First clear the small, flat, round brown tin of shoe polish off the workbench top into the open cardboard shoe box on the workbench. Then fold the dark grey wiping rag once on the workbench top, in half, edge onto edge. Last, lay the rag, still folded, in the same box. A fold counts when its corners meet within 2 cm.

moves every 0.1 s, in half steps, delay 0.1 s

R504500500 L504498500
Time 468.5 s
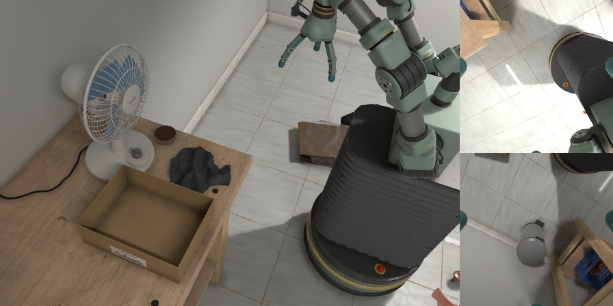C549 R588669564500600500462500407142t500418647i571541647m429541647e649646562 L568660477500600500538500592142t500582647i571459647m429459647e613637437

R504494500e494498498 L504494500e496498506
R504482500e494486498 L504482500e496486506
R504462500e494468496 L502462500e496468506
R504444498e490454490 L502444498e498452512
R504430498e484448478 L502430498e502444524
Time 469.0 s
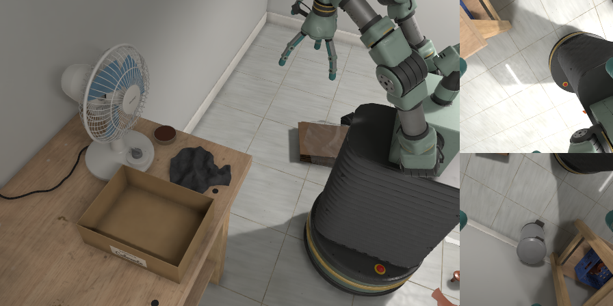C549 R588667564500600500462500407142t500418647i571541647m429541647e649644562 L568657477500600500538500592142t500582647i571459647m429459647e614635437

R502432498e484450480 L504432500e502444522
R502440500e488450490 L504438500e500446514
R502446500e494450500 L502444500e496448506
R504448500e496450504 L502446500e494450502
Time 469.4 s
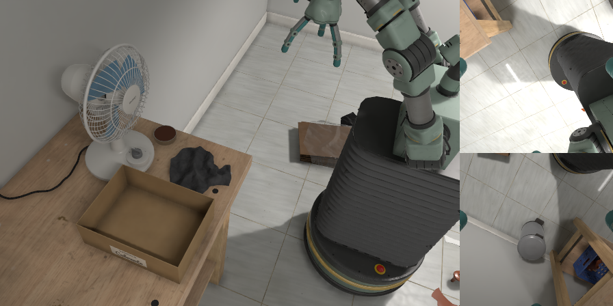C549 R588656564500600500462500407142t500418647i571541647m429541647e647634559 L568646477500600500538500592142t500582647i571459647m429459647e615625440

R504452500e500450510 L502452500e490452496
R504464500e504456522 L504464500e486458484
hold
hold
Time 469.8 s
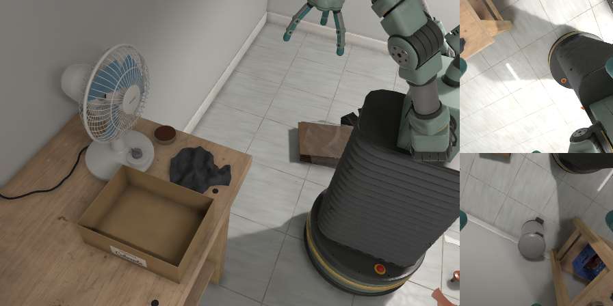C549 R588647564500600500462500407142t500418647i571541647m429541647e648623562 L568637477500600500538500592142t500582647i571459647m429459647e613615437

hold
hold
hold
R506496498
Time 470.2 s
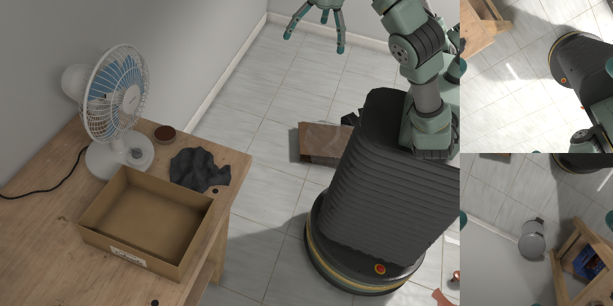C549 R588647565500600500462500407142t500418647i571541647m429541647e649623563 L567637477500600500538500592142t500582647i571459647m429459647e613615437

L496504498500500504500t500494500i495503500m505503500
L470522494500502512500t500488500i489506500m511506500
L440546490498504520500t500489500i490506500m510506500
L414564487500506530500t500491500i491505500m509505500
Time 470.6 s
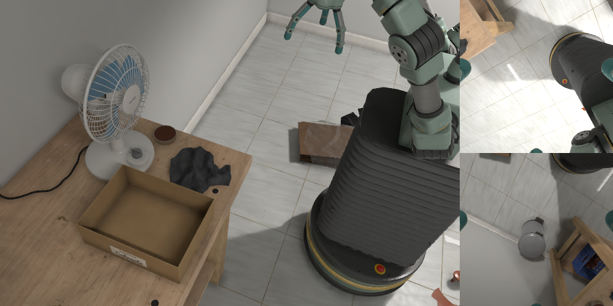C549 R588647564500600500462500407142t500418647i571541647m429541647e649623562 L566638476498600500538501592135t500576647i565462647m435462647e612615435

L400574487500508534500t500494500i497502500m503502500
L396576487500508538500t500495500i496502500m504502500
L396576487500508538500t500502501i495503501m505503501
L396576487500508538500t500506500i500500499m500500499
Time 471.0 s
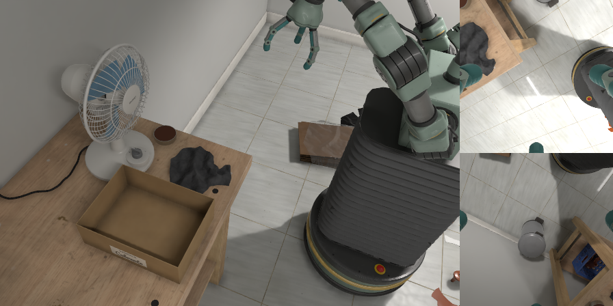C549 R588647564500600500462500407142t500418647i571541647m429541647e649623562 L549651474480598499541509591117t500565647i558467647m442467647e602623426

L396578487500508538500t500498499i499501499m501501499
L394578487500508538500t500490500i489506500m511506500
L394580487500508538500t500498499i499500500m501500500
L394578487500508538500t500499500i502499500m498499500
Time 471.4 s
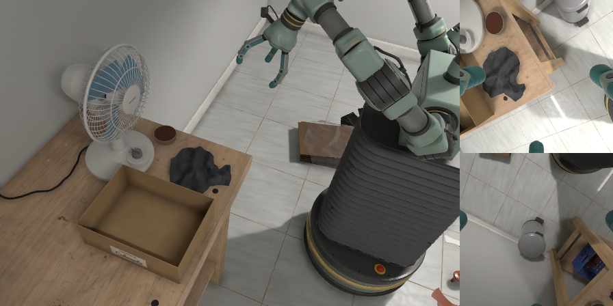C549 R588647564500600500462500407142t500418647i571541647m429541647e649623562 L528666471457590501542520588104t500562647i551471647m449471647e592635416

L396578487500508538500t500502500
L396578487500508538500
L396580487498506538500
L396582489498506538500e456586484
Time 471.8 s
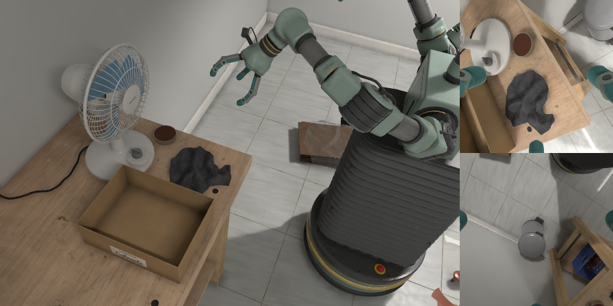C549 R588647564500600500462500407142t500418647i571541647m429541647e649623562 L511678469440580503541528587111t500564647i555468647m445468647e586644411

L396582489498508538500
L398584491500508536500
L398586493500506532500
L400588497
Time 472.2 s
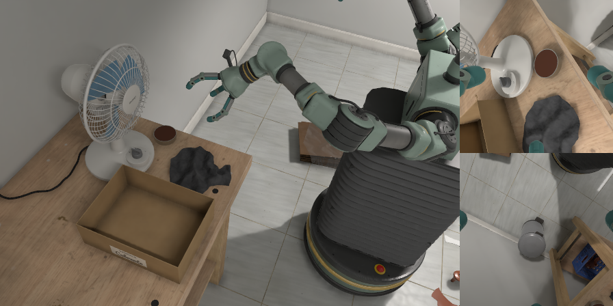C549 R588647564500600500462500407142t500418647i571541647m429541647e649623562 L492692467425566505538537585112t500564647i555468647m445468647e580658409

L404584499
L416574503
L436560504
L464536502
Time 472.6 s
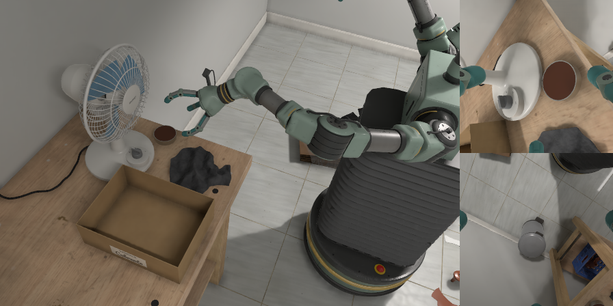C549 R588647564500600500462500407142t500418647i571541647m429541647e649623562 L475707467420559506536540584112t500564647i555468647m445468647e573671414

hold
L500498500
L504496500500500502500
hold
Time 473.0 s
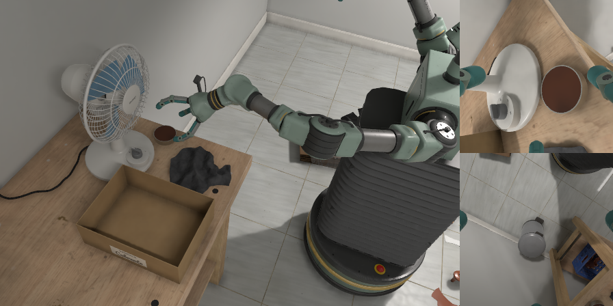C549 R588646564500600500462500407142t500418647i571541647m429541647e649623562 L470712467419559506536540584112t500564647i555468647m445468647e572675418

hold
hold
hold
hold
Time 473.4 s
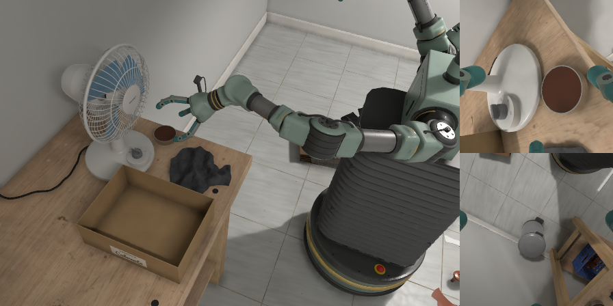C549 R588647564500600500462500407142t500418647i571541647m429541647e649623562 L470712467419558506535540584112t500564647i555468647m445468647e572675418

L506494502
L506492502
L506492502
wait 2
L484508502498500496500
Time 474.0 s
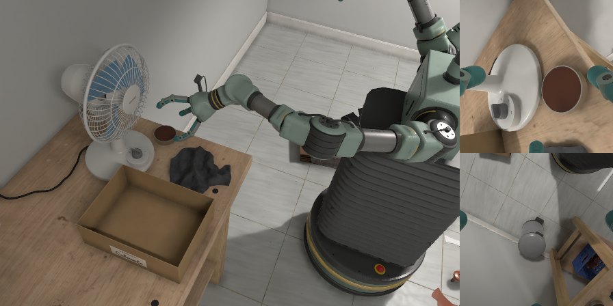C549 R588647564500600500462500407142t500418647i571541647m429541647e649623562 L470712467419559506535540584112t500564647i555468647m445468647e572674417

L466520504498502492500
L452536506498502490500
L452540506498500490500
L462542504
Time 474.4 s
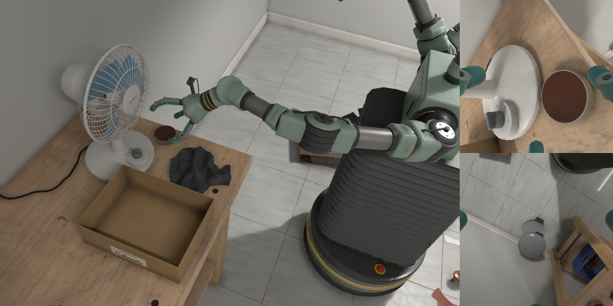C549 R588647564500600500462500407142t500418647i571541647m429541647e649623562 L464716468422562506538539584112t500564647i555468647m445468647e570677424

L474538502500500496500
L486534500
L492530500
L498520500
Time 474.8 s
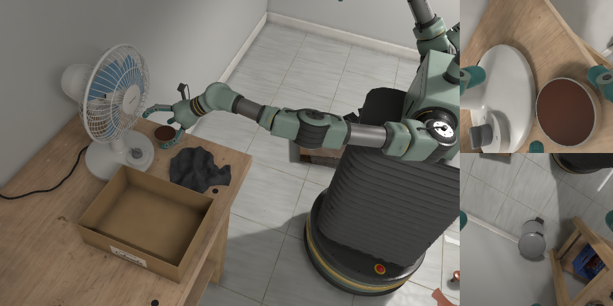C549 R588646564500600500462500407142t500418647i571541647m429541647e649623562 L459723468424565506539538584112t500564647i555468647m445468647e568684434

hold
L506500502
hold
hold
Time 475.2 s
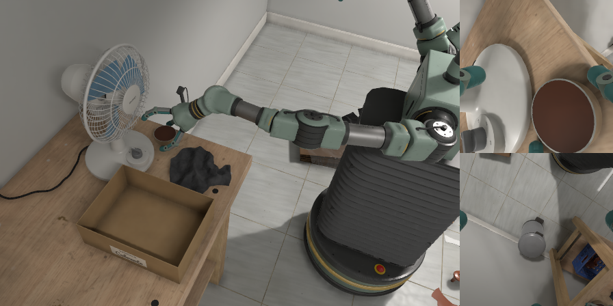C549 R588646564500600500462500407142t500418647i571541647m429541647e649623562 L458725468424564506539539584112t500564647i555468647m445468647e568686436

hold
L506502500
L506506500m499501500
L506510500
L506496500m498502500
L504496500
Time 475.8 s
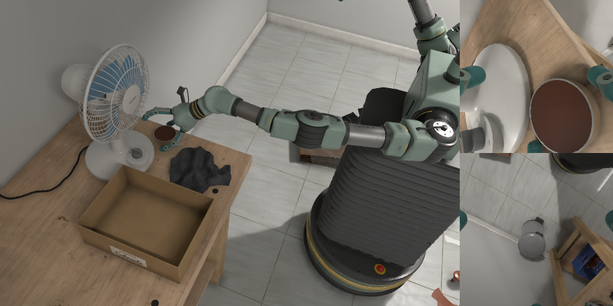C549 R588646564500600500462500407142t500418647i571541647m429541647e649623562 L458726468424564506539539584111t500564647i555468647m447467646e568686436

Lt500500499m496503500
hold
hold
hold
Lt500495500i496502500m503504500
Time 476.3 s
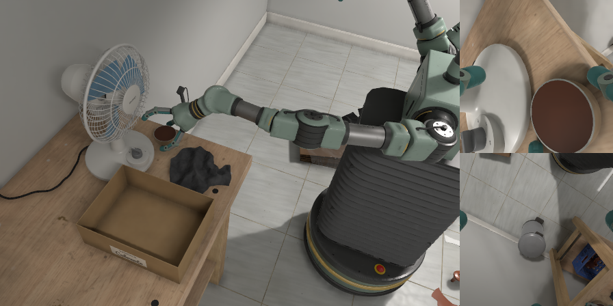C549 R588647564500600500462500407142t500418647i571541647m429541647e649623562 L458726468424564506539539584111t500564646i555468647m446468646e568686436

Lt500487500i489506500m510507500
Lm510507500
Lt500502500i490506500m511506500
Lt500503500m506503500
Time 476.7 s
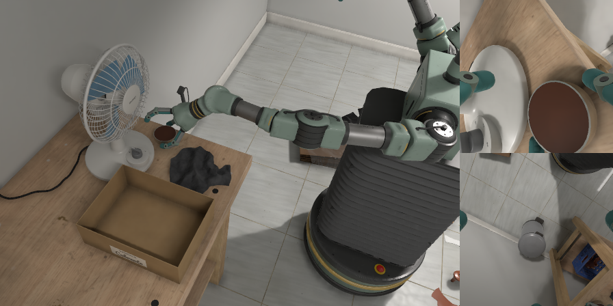C549 R588647564500600500462500407142t500418647i571541647m429541647e649623562 L458726469424565506539538584092t500559646i545474647m455474646e568686436

Lt500496501i493504500m507504500
Lt500483500i484509498m516509498
L506496500t500476499i479512495m522512495
Lm518510495
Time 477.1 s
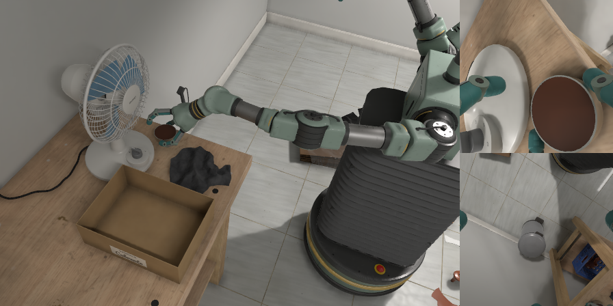C549 R588647564500600500462500407142t500418647i571541647m429541647e649623562 L458726469424565506539538584076t500558647i533481646m466479646e568686436

Lt500474497i486508496m516513495
Li493504498m511516496
Lm509517496
L502496492t500477497i500500501m506518496
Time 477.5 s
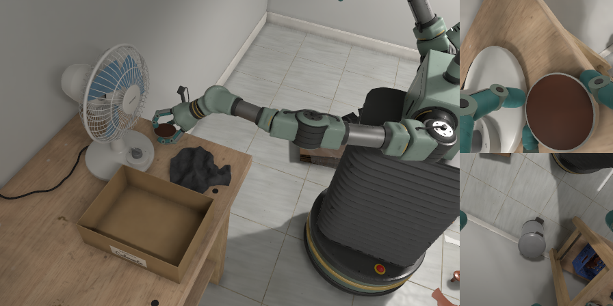C549 R588647565500600500462500408142t500418647i571541647m429541647e649623562 L458726469424565507540538584059t500556647i517490641m473477645e568686436

Lt500479498i503498502m504517497
Lt500480498i505497502m502516498
Lt500481499m502516498
L502498492t500482499i504498501
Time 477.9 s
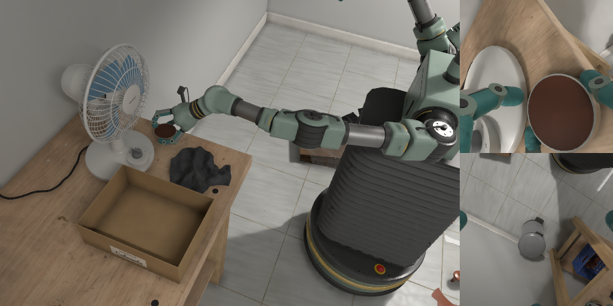C549 R588646564500600500462500407142t500418647i571541647m429541647e649623562 L458726469424565507540538584063t500556646i520488643m469478646e568686436

Lt500480498i501500500m509515496
Lt500477497i496502498m514517494
Lt500476497i494503497m515517493
Li495503498
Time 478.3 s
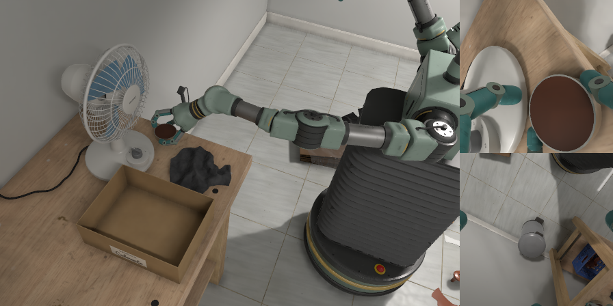C549 R588647564500600500462500407142t500418647i571541647m429541647e649623562 L458726469424565507540538584063t500556646i520488642m467479646e568686436

Li498501500
Lt500477498i501499501m510518495
Lt500479498i503498502m508518496
Lt500480498i504498501m507517496
Li503498501m507516497
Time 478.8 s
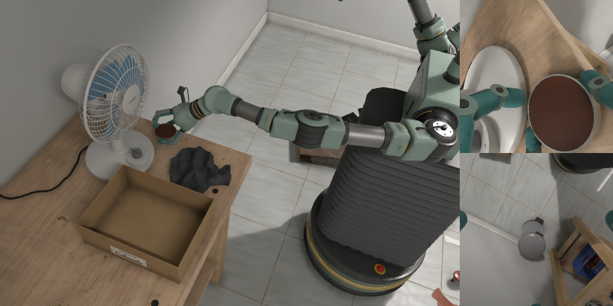C549 R588647564500600500462500407142t500418647i571541647m429541647e649623562 L458726469424565507540537584061t500556646i518489642m469478645e568686436

L506492490t500481499i503499501m507516497
L518470490498494502500t500479498i500501500m509517496
L534440488498490502500t500478498i497502499m512518495
L554408482498486502500t500477498m514519494
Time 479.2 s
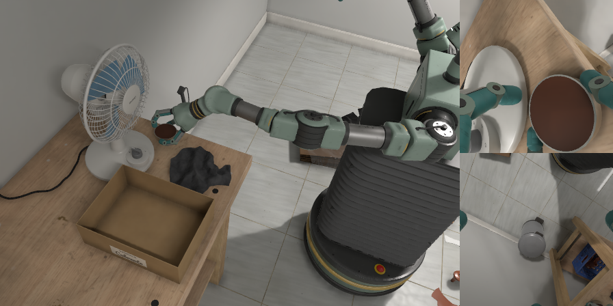C549 R587647565500600500462500407142t500418647i571541647m429541647e649623562 L459725468424564505538538584064t500555646i521488643m466478646e568683432

L566392476498484500500t500479498m514519494
L566392456498482500500t500481498i500499500m512519495
L557400432500480500500t500483498i503498501m510518495
L543422406500480500500t500484498i504497501m508517496
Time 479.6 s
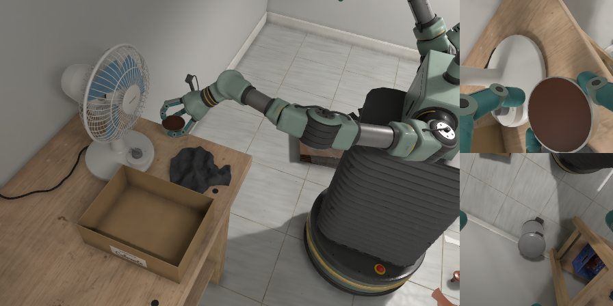C549 R588646564500600500462500407142t500418647i571541647m429541647e649623562 L468710464423564499531539587061t500553647i519489642m467477646e571672424

L529442386500480498500t500485499i505498502m508516497
L517464374500482498500
L511476370500482500500i501500500m510517496
L507482368498484500500t500485499
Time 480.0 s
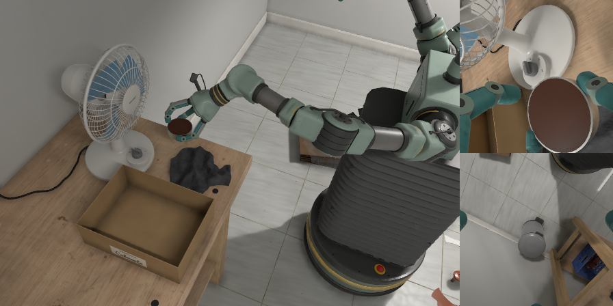C549 R588647564500600500462500407142t500418647i571541647m429541647e649623562 L473698443424564489520539590066t500553646i524487644m465476647e577665408

L507484366498484500500i499500499
L505484366498484500500t500484498i498501499m512518495
L505484366500484500500
L505484368500484500500t500483498
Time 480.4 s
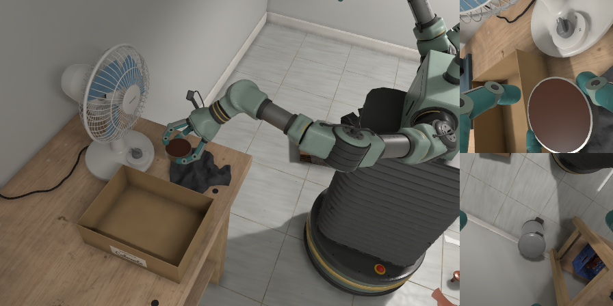C549 R588647564500600500462500407142t500418647i571541647m429541647e649623562 L474697423425564483512539591065t500553646i523487643m465476646e580665399

L505484366500482500500
L505486368498482500500
L501492370498482500500t500485499i501499501m511517496
L493514380498486500500
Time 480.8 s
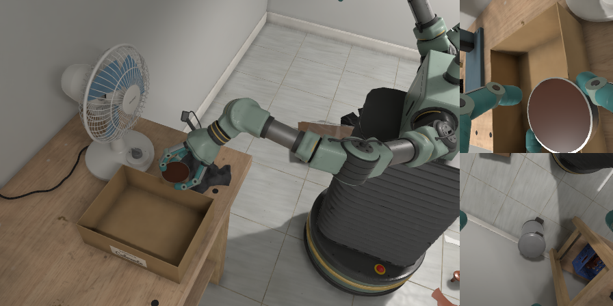C549 R588647564500600500462500407142t500418647i571541647m429541647e649623562 L474695397428564474502539592064t500552646i521488643m465476646e584667391

L483536396500488502500
L473562422
L466578448
L462588470
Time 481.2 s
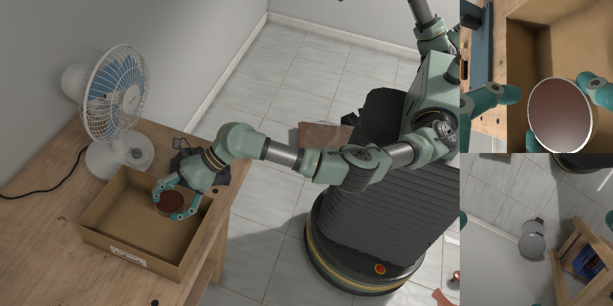C549 R588647564500600500462500407142t500418647i571541647m429541647e649623562 L472700380429564470496539592065t500553647i522487643m465476646e583671390

L464588482
L474580490
L486566494
L498554498
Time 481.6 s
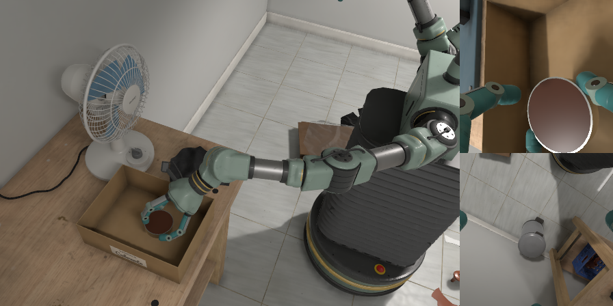C549 R587647564500600500462500407142t500418647i571541647m429541647e649623562 L464717376429564469496539592065t500553647i522487643m465476646e577683398

L504544500
L506528502
L506512502
L506500502
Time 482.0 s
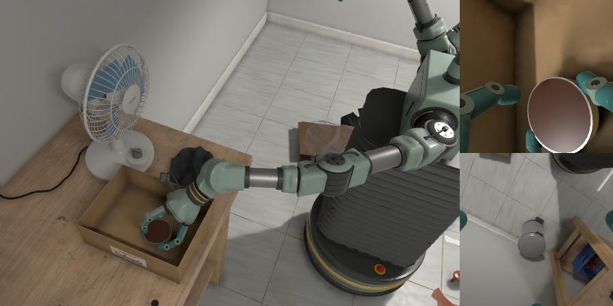C549 R588646564500600500462500407142t500418647i571541647m429541647e649623562 L464725375429564469496539592065t500553647i522487643m465476646e576686398

Lm511516496
hold
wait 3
L508496504
hold
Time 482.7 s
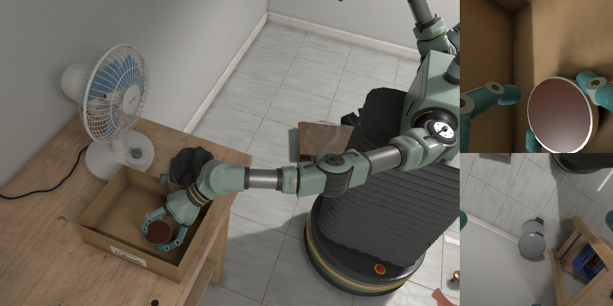C549 R588647564500600500462500407142t500418647i571541647m429541647e649623562 L464725375429564469496539592065t500553647i522487643m465476646e576686398

hold
L508494502
hold
Lm512515496
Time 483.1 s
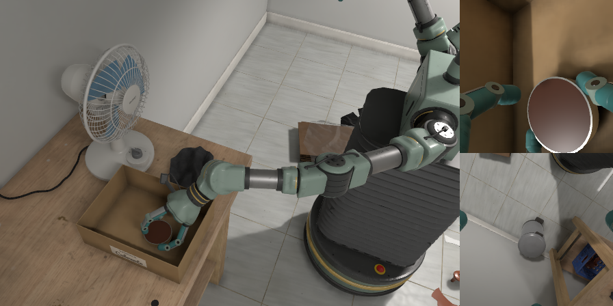C549 R588647564500600500462500407142t500418647i571541647m429541647e649623562 L464725375429564469496539592065t500553647i522487643m465476646e577686397

L506498502
L506500504
L506504506
L506506506
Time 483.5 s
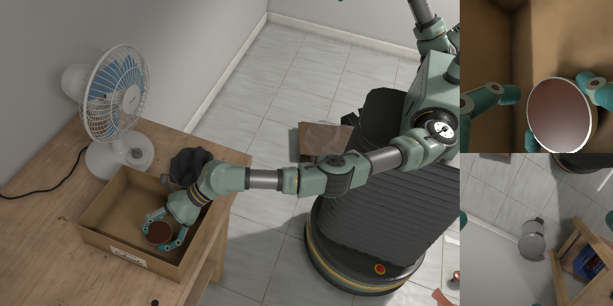C549 R588647564500600500462500407142t500418647i571541647m429541647e649623562 L464726376429564469496539592064t500552647i522487643m466475646e577686397

L506508506t500487498i502499500m510515496
L506496502t500489499i503499501m509515497
L506494500
Lm510515497
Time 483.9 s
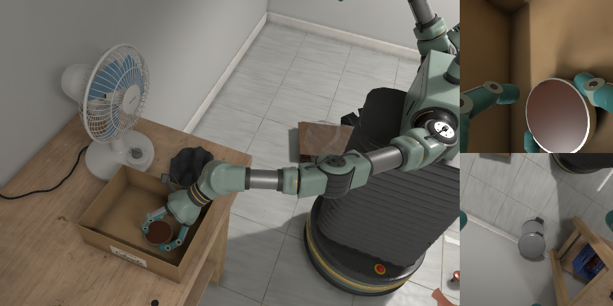C549 R588647564500600500462500407142t500418647i571541647m429541647e649623562 L464726376429564470495539592066t500550646i524486644m465474646e577687397

hold
hold
hold
L506494502t500493500m507508499
L506492502t500498500m502502500
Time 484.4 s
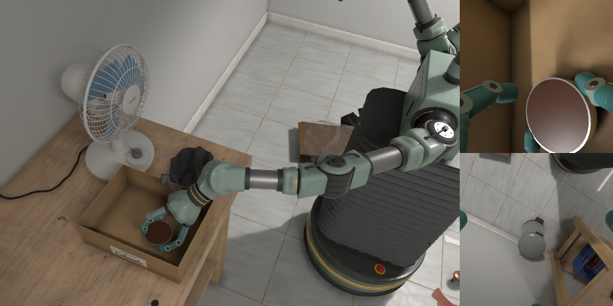C549 R588647564500600500462500407142t500418647i571541647m429541647e649623562 L464726376429564469496539592066t500551647i525486644m465474646e577686397

L506490502t500501500i501499500m499500500
L506488502t500502500i502499500m498499500
L506488502t500503500i504498500m497499500
L506488502t500505500i507496501m494498500
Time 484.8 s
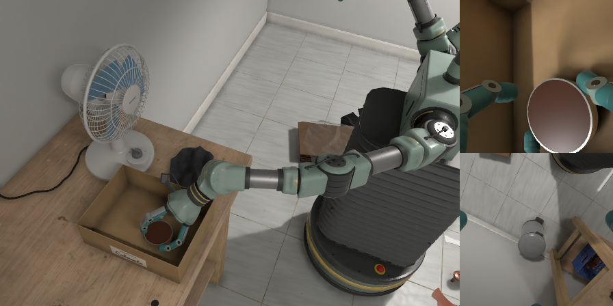C549 R588647564500600500462500407142t500418647i571541647m429541647e649623562 L464725375429564469496539592070t500553647i526485644m463473647e577686397

L506488502t500512500i521488502m487496500
L506484502t500495500i501499502m502507500
L506466504500502498500t500486500i490505501m508509500
L510440504i489506500m509508500
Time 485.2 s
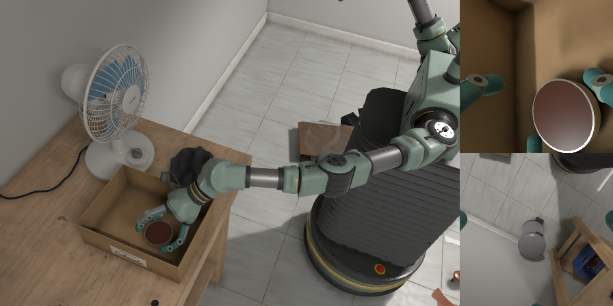C549 R588647564500600500462500407142t500418647i571541647m429541647e649623562 L464723376429564469496539592083t500556647i536479647m458474647e577685397

L520412508500504498500t500499500i489506500m510507500
L532394514500504496500t500506500i495503500m510506500
L542386532500506494500i495503500m511506500
L548390554502510492500i496502500m511506500
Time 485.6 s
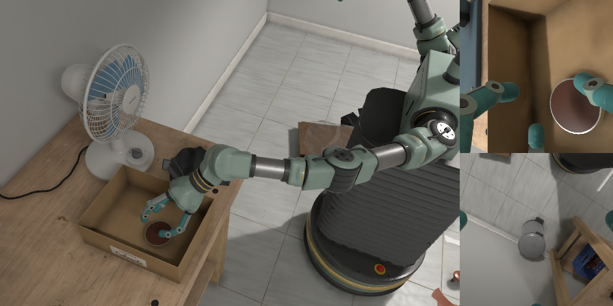C549 R588646564500600500462500407142t500418647i571541647m429541647e649623562 L468707378430566472499539592059t500552647i523487647m472484647e580676395

L551418584502514490500t500493499i495503498m503502498
L549448610504518486500t500497500i499501500m503502500
L545478628502520484500t500490500m502501500
L541492634502520484500t500488500
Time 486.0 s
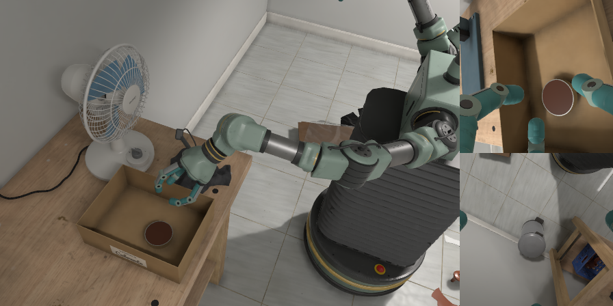C549 R588646564500600500462500407142t500418647i571541647m429541647e649623562 L474697391432570478509538592050t500548647i520488646m477487646e583669392

L539502634502520484500t500488500m502501500
L539504634504520486500t500488500
L539508634504520484500t500488500
L539516634504520484500t500498499i497502499m503502499
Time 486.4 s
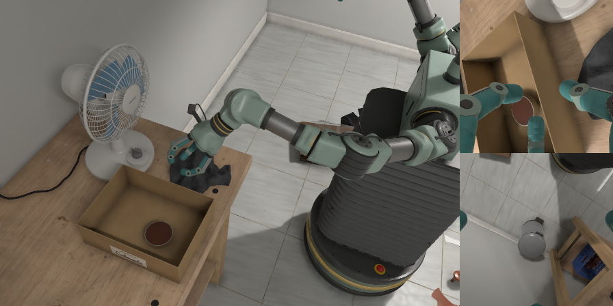C549 R588647564500600500462500407142t500418647i571541647m429541647e649623562 L481698418437577488525535590037t500531647i521488647m479488647e583664396

L537528630504520484500t500493497i489506495m511507495
L535542626504520484500t500497500i499500500m500501500
L535556620504520484500t500492499i495503498m505503498
L533568612502520486500t500489497i490505495m510505495
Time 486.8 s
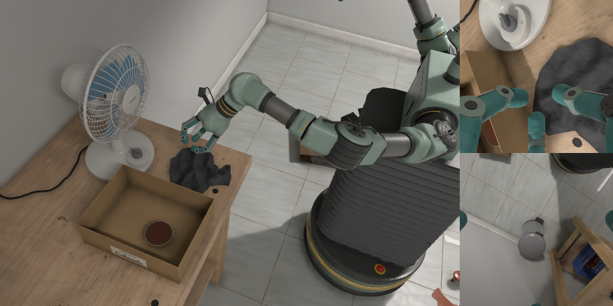C549 R588647564500600500462500407142t500418647i571541647m429541647e649623562 L486703437443582495537531588026t500526646i516491645m484491645e580664401

L527574596502518486500t500501500i503498501m497498501
L521576580502516488500t500503502i508495503m492495503
L512570556
L506566534502506496500m495497502
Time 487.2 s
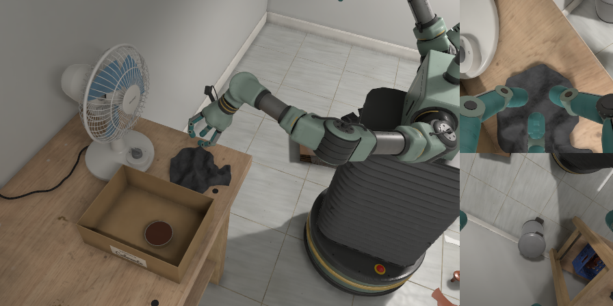C549 R588647564500600500462500407142t500418647i571541647m429541647e649623562 L490716453449586502548526584028t500524646i518490646m482490645e576667408

L500560516
L498552506
L498534502
hold
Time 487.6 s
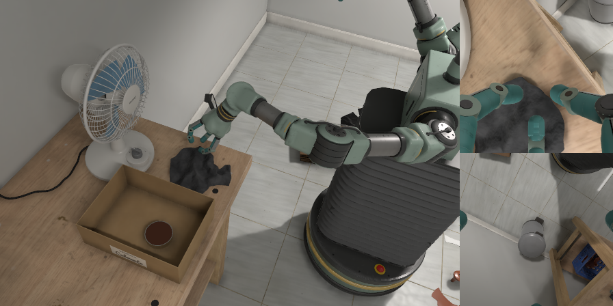C549 R588647564500600500462500407142t500418647i571541647m429541647e649623562 L490728456450587503549525583033t500525647i521488646m479488646e574674409

hold
hold
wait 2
L500498500
hold
